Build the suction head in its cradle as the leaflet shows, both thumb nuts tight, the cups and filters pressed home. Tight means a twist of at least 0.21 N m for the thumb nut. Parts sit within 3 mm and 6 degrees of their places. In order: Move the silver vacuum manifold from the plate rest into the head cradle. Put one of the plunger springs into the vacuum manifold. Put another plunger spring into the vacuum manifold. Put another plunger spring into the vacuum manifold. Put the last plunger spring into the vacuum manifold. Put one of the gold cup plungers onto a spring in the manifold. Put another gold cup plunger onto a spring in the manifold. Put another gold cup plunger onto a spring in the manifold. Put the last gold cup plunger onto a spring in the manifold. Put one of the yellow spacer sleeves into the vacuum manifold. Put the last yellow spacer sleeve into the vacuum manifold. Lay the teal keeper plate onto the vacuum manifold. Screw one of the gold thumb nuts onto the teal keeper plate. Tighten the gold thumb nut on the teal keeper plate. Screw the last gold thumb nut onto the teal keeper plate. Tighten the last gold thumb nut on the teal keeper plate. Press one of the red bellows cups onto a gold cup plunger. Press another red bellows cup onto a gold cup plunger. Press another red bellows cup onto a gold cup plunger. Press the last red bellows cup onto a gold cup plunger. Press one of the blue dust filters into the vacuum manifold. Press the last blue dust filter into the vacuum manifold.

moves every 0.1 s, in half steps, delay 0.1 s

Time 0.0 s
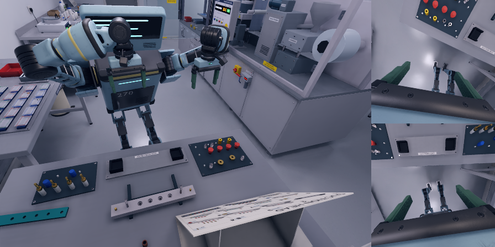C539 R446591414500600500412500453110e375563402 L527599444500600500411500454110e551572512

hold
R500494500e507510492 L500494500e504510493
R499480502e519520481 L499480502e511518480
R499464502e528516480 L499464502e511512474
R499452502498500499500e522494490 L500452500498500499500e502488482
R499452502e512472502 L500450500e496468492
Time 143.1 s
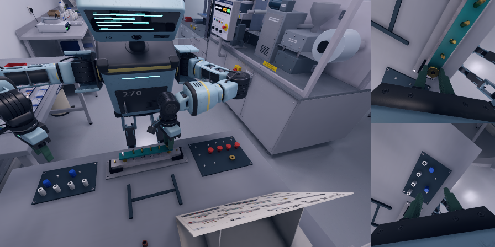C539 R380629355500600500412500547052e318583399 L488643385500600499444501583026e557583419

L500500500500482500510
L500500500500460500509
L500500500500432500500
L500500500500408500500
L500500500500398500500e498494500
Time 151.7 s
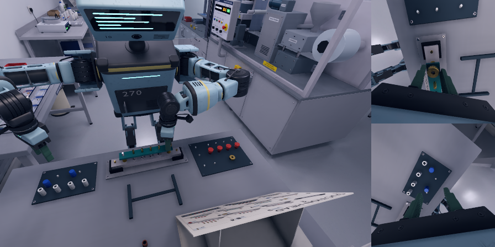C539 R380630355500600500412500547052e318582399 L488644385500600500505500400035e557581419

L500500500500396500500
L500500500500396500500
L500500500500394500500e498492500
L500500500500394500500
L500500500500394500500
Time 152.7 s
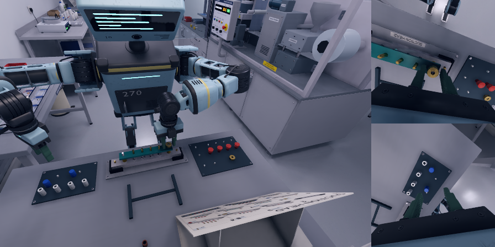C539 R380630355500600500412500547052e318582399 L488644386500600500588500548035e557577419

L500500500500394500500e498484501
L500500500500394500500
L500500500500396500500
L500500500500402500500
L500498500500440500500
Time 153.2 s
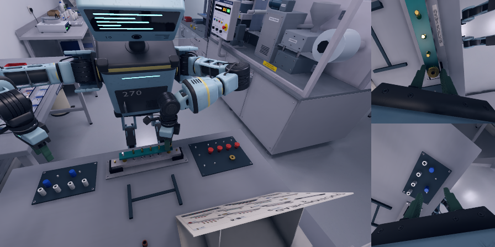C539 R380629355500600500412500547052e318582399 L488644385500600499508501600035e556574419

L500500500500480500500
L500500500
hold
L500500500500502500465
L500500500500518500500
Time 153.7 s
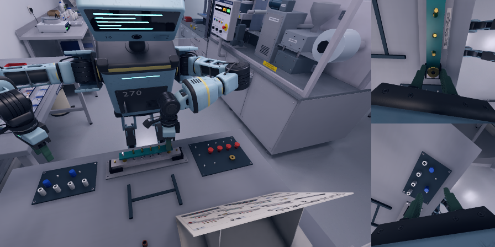C539 R380629355500600500412500547052e318582399 L488644385500600499490501600035e556574419

L500500500500538500500
L500500500500568500500
L500500500500592500500e502502500
L500500500500602500500
L500500500500606500500
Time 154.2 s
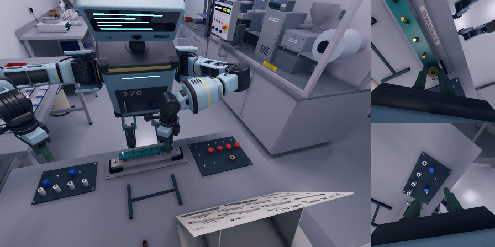C539 R380630355500600500412500547052e318583399 L488644385500600500547501588026e556575419

L500500500500606500500
L500500500500606500500
L500500500500604500500e502502500
L500500500500606500500
L500500500500606500500
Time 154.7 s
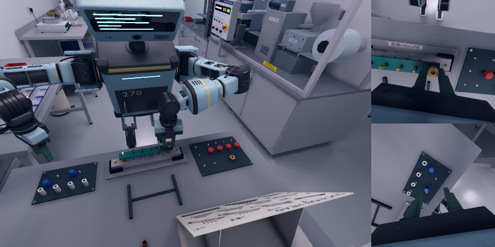C539 R380629355500600500412500547052e318583399 L488644385500600500600500508026e557577419

L500500500500606500500
L500500500500604502500e500504500
L500500500500606502500
L500500500500606502500
L500500500500606502500
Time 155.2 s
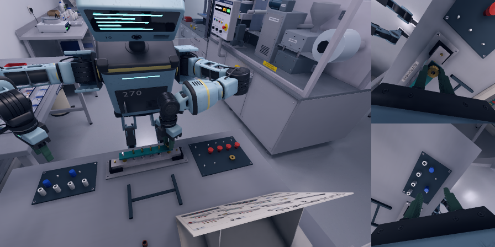C539 R380629355500600500412500547052e318583399 L488644385500600500560500420026e557579419

L500500500500604500500e502504500
L500500500500604500500
L500500500500606500500
L500500500500606500500e502504500
L500500500500604500500
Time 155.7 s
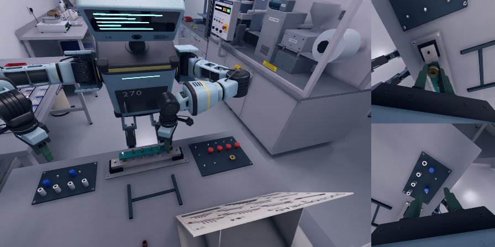C539 R380630355500600500412500547052e318582399 L488644385500600500465500406026e557581419

L500500500500606500500
L500500500500606500500e502502500
L500500500500606500500
L500500500500604500500
L500500500500606500500
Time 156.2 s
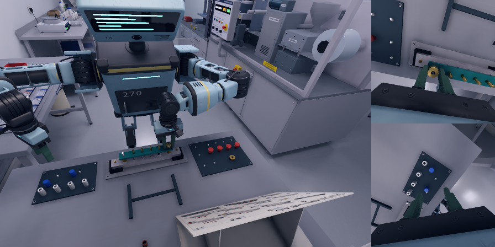C539 R380629355500600500412500547052e318583399 L488644385500600499402500480026e557582419

L500500500500604500500e500502500
L500500500500604500500
L500500500500606500500
L500500500500598500500e500500500
L500500500500560500500
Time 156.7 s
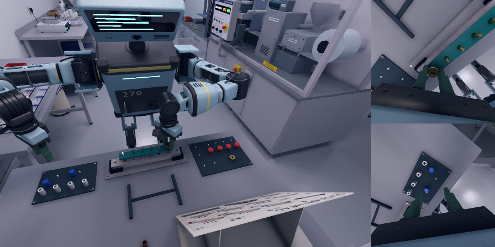C539 R380630355500600500412500547052e318583399 L488644385500600499430501571026e557584419

L500500500500522500500
hold
hold
L500500500500482500510
L500500500500460500509
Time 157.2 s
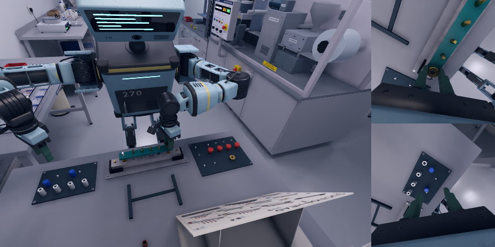C539 R380629355500600500412500547052e318583399 L488644385500600499442501582026e557584419

L500500500500430500500
L500500500500406500500
L500500500500398500500e498494500
L500500500500396500500
L500500500500394500500
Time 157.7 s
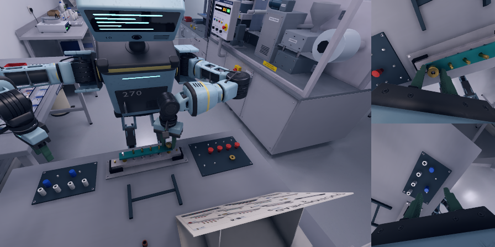C539 R380629355500600500412500547052e318583399 L488644385500600499402501518035e557583419

L500502500500394500500e498492500
L500500500500394500500
L500498500500394502500
L500500500500394502500
L500500500500396500500e498494500
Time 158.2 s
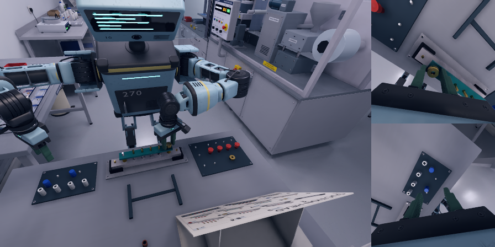C539 R380630355500600500412500547052e318583399 L488644385500600499433499426035e557582419

L500500500502396500500
L500500500500396500500
L500500500500394500500e496490499
L500500500500394500500
L500500500500396500500
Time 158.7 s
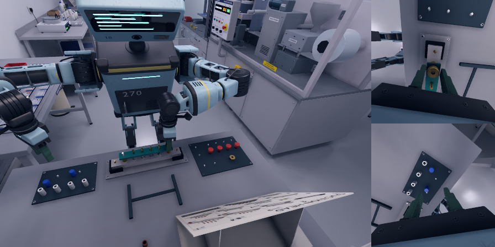C539 R380630355500600500412500547052e318583399 L488644385500600500526500404035e557580419

L500500500500396500500
L500500500500396500500e496492499
L500500500500394500500
L500500500500394500500
L500500500500396500500e496492499
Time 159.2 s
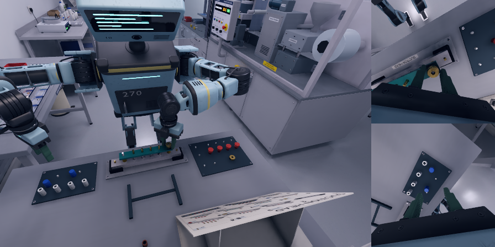C539 R380629355500600500412500547052e318583399 L488644385500600499595500470035e557579419

L500500500500394500500
L500500500500394500500
L500500500502396500500e500488502
L500500500502396500500
L500500500500394500500
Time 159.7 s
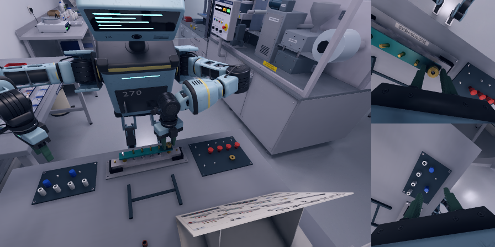C539 R380629355500600500412500547052e318582399 L488644385499600500576501564035e557577419

L500502500500394498500
L500498500500396500500e494488499
L500500500500402500500
L500500500500440500500
L500498500500480500500
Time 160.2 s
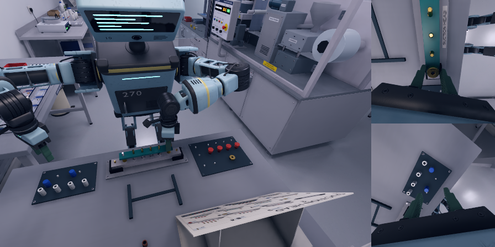C539 R380629355500600500412500547052e318583399 L488644385500600499493501600035e556575419

hold
L500500500
L500500500500502500465
L500500500500518500500
L500500500500538500500
L500500500500568500500
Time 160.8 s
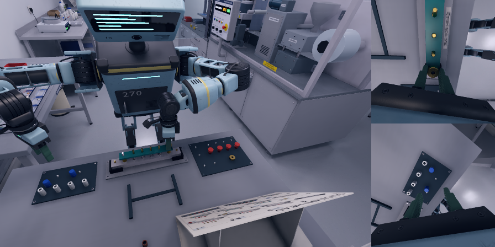C539 R380629355500600500412500547052e318583399 L488644385500600499495501600026e556574419

L500500500500594500500e502504500
L500500500500604500500
L500500500500604500500
L500500500500606500500
L500500500500606500500e504506501
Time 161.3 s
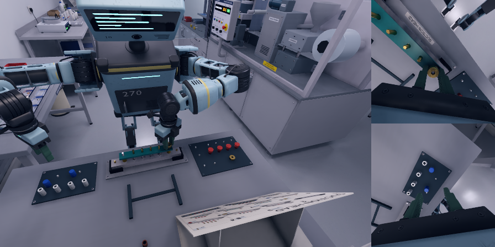C539 R380630355500600500412500547052e318582399 L488644385500600499571500571026e556577419

L500500500500604500500
L500500500500606500500
L500500500500606500500e502504500
L500500500500606500500
L500500500500606500500
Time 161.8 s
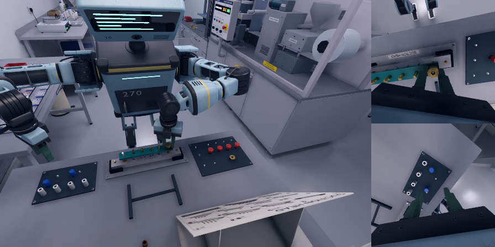C539 R380629355500600500412500547052e318582399 L488644385500600500598500478026e557579419

L500500500500606500500
L500500500500606500500e502502500
L500500500500606500500
L500500500500606500500
L500500500500604500500
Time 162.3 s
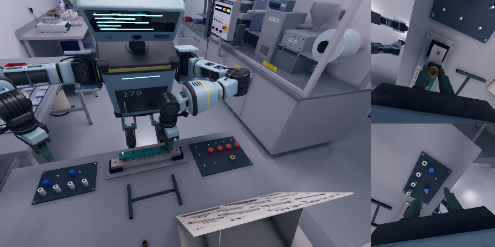C539 R380630355500600500412500547052e318583399 L488644385500600500533500406026e557580419

L500500500500604500500e500500500
L500500500500606500500
L500500500500606500500
L500500500500606500500
L500500500500606500500e500500500
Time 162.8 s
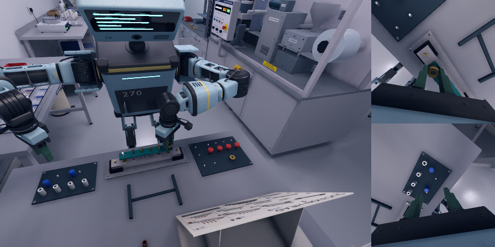C539 R380629355500600500412500547052e318583399 L488644385500600500439500421026e557582419

L500500500500602500500
L500500500500588500500
L500500500500574500500
L500500500502568500500
L500500500502562500500
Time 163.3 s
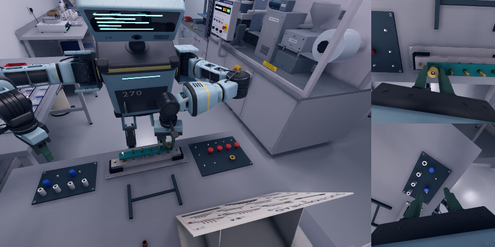C539 R380630355500600500412500547052e318583399 L488644385500600499400500497026e557583419

L500500500500538500500
hold
L500500500500504500500
hold
L500500500500504500516
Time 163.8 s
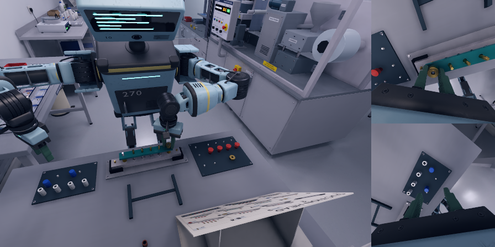C539 R380629355500600500412500547052e318583399 L488644385500600500403500525026e557584419

hold
hold
L500500500500500500500
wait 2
L500478500
L504456501500498500500e501470504
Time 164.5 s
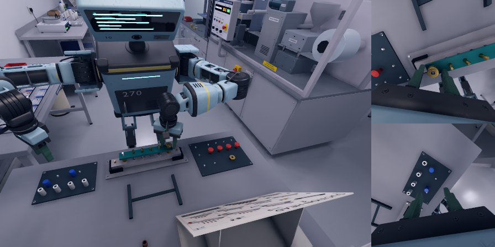C539 R380629355500600500412500547052e318583399 L488644385500600500404500526042e557584419

L520456501500480500500
L541468500500462500500
L562482499500446500500
L576494501500436500500
L581502500500434500500
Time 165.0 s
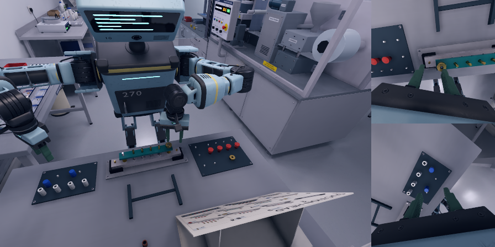C539 R380629355500600500412500547052e318583399 L496635385500600499400500500042e563578424

L581506500500434500500e545502551
L581508500500434500500e539502549
L581510500500434500500e535502548
L581514500502434500500
L581514500500434500500
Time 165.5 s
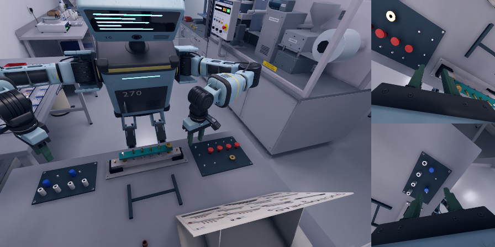C539 R380630355500600500412500547052e318583399 L518637386500600500420500440042e575579439

L581516500500434498500
L579518499500434498500
L579520499500434500500
L579522499500434500500e517506537
L577526499500432500500
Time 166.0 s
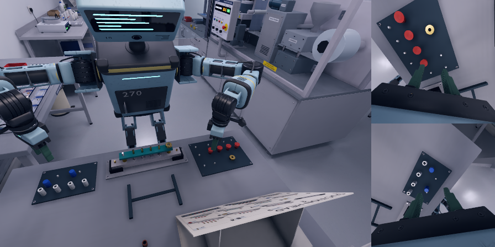C539 R380629355500600500412500547052e318583399 L540641385500600500471500404042e582583451

L574530500500434498500
L568538501500438498500
L560540501500442500500
L539538502500454500500
L521530499498468500500
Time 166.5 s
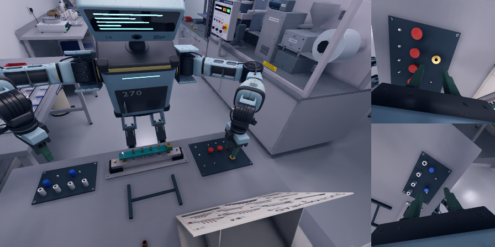C539 R380630355500600500412500547052e318582399 L560650386499600500532500405042e585587458

L506516500500484498500
hold
hold
L500500500
hold
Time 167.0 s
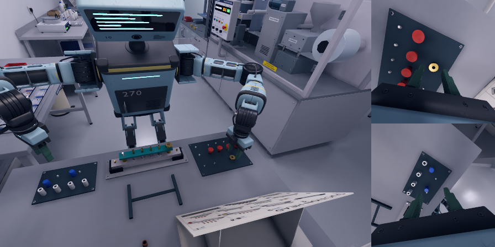C539 R380629355500600500412500547052e318582399 L563654386500600500546500411042e585588458

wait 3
L500516498498500501500
L499530496
L500534498
L500528498e498502493
L500516500
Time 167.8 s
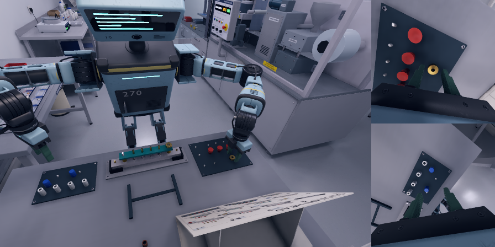C539 R380629355500600500412500547052e318582399 L563659385499600499546500411042e585590458

hold
hold
L500500500500500500460
L500500500500500500460
L500500500500500500460
hold
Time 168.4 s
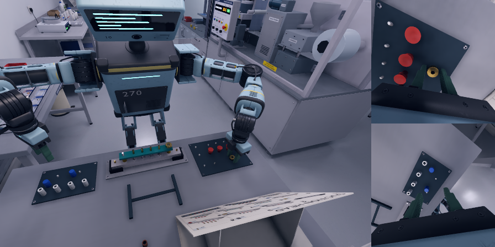C539 R380630355500600500412500547052e318582399 L562662385499600499546500411027e585590458

hold
hold
L500478500
L494454500500498500500
L470434496500494500500
L446428494500492500500
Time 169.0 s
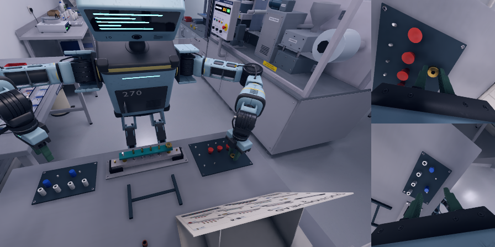C539 R380629355500600500412500547052e318582399 L562657385499600499546499411026e585588458

L426432489500492500500
L414444490502492500500
L407456491502492500500e477470453
L404462490500492500500
L402468489500492500500
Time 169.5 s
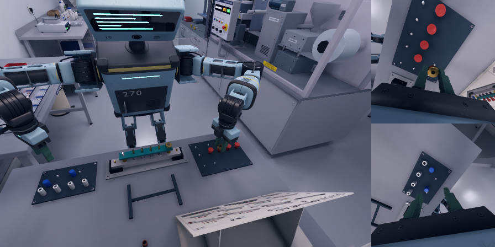C539 R380630355500600500412500547052e318582399 L542640383500600499553500415026e581581449

L400472489500492500500
L400476489500492500500
L398478488500492502500
L400482489500490502500e447480441
L400484489500490500500e441476441
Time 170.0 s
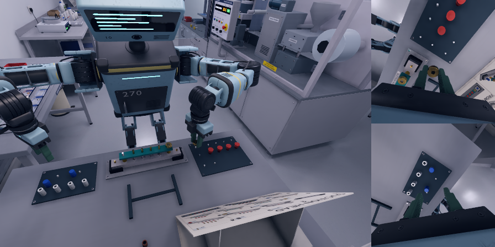C539 R380629355500600500412500547052e318583399 L514633380500600499560499420026e571577433

L398486488500492500500e436484442
L396488488500492500500e430486443
L398490488500492502500e427486448
L398492488500492502500
L398492488500492500500
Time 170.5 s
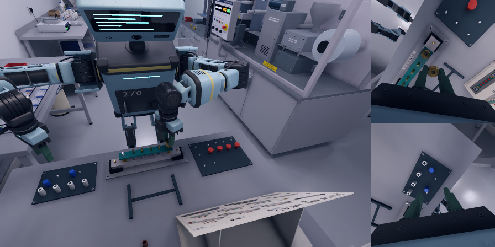C539 R380630355500600500412500547052e318583399 L486629376500600500567500425026e552572417

L398496488500492500500
L396498488498492500500
L397502490498492501500
L402506489498492501500
L412512490500492500500
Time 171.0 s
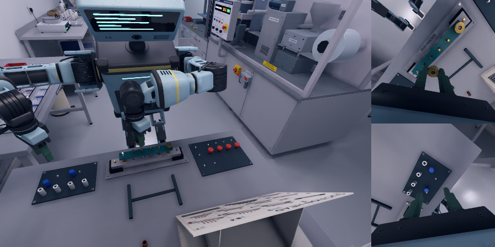C539 R380630355500600500412500547052e318583399 L457628373500600499572500431026e527571406

L436516494500494500500
L462518496
L484512498500498502500
hold
hold
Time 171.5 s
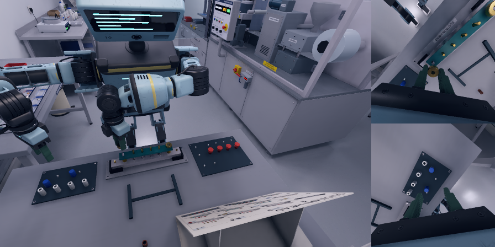C539 R380630355500600500412500547052e318583399 L442632372500600499575500434026e513573403

hold
hold
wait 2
L500516500
L498534500
L498538500
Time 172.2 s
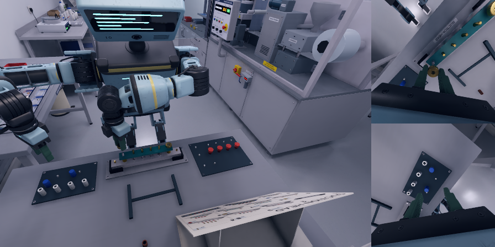C539 R380629355500600500412500547052e318583399 L442633371499600499576500435026e513574403

L500534500
L500528502
L500520500
L500512500
hold
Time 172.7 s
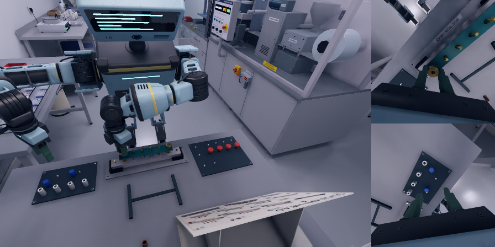C539 R380629355500600500412500547052e318583399 L442642372499600499576500434026e513579402

hold
hold
L500498500500542500500e496498499
L500498500500584500500
L500498500500600500500
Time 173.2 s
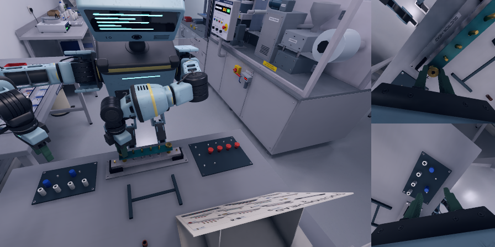C539 R380630355500600500412500547052e318583399 L442643372500600499567500425026e513579402

L500498500500600500500
L500500500500600500500
L500500500498600500500
L500500500500600500500
L500500500500600500500
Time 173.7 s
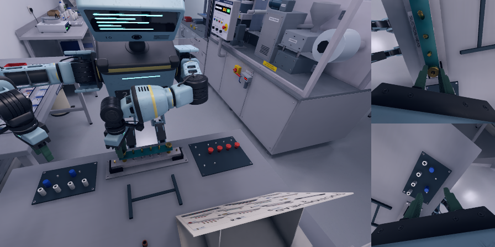C539 R380629355500600500412500547052e318583399 L442643372500600499478499402026e513582402

L500500502498600501500
L500500502500600502500e502498500
L500500500500600500500
L500500500500602500500
L500500500500600500500
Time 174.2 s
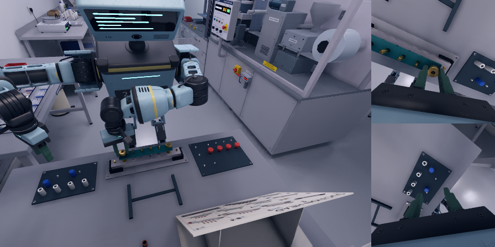C539 R380629355500600500412500547052e318582399 L442643372500600500408500462026e513583402

L500500500500600500500
L500500500500602502500
L500500500500600502500
L500500500500600502500
L500500500500594502500
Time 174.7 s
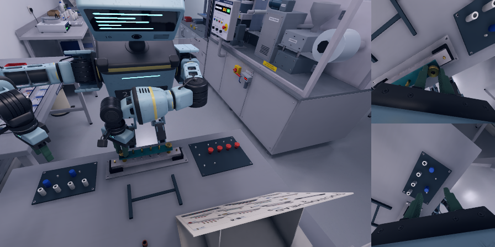C539 R380630355500600500412500547052e318582399 L442643372500600500416500554026e513585401

L500500500500558500500
L500500500500520500500
hold
hold
L500500500500482500510
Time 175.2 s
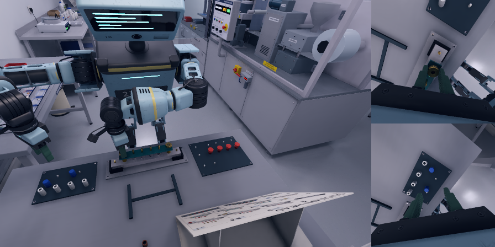C539 R380629355500600500412500547052e318582399 L442643372500600500448500585026e513585401

L500500500500460500509
L500500500500432500500
L500500500500408500500
L500500500500398500500
L500500500500396500500e500490500
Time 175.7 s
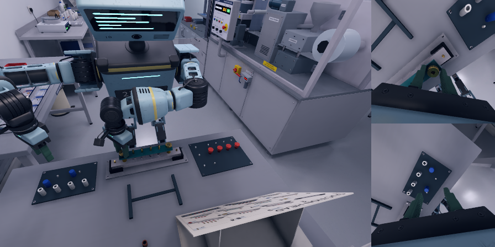C539 R380629355500600500412500547052e318582399 L442643372500600500414500550035e513585401

L500500500500394500500
L500498500500394500500
L500500500500396500500
L500500500500396500500
L500500500500394500500
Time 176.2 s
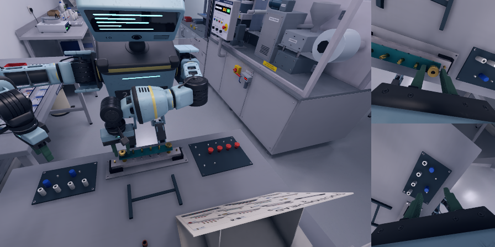C539 R380629355500600500412500547052e318583399 L442643372500600500411500454035e513583401

L500500500500396500500
L500500500500396500500e500486502
L500500500500394500500
L500500500500394500500
L500500500500396500500
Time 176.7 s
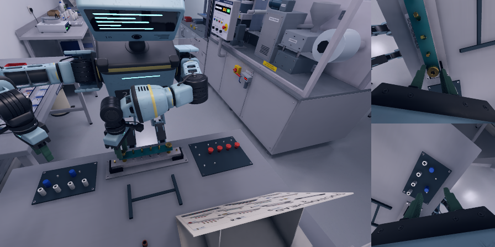C539 R380629355500600500412500547052e318582399 L442643372500600499491499400035e513581402

L500498500500394500500
L500500500500394500500
L500500500500396500500
L500500500500394500500
L500500500500394500500e495480503
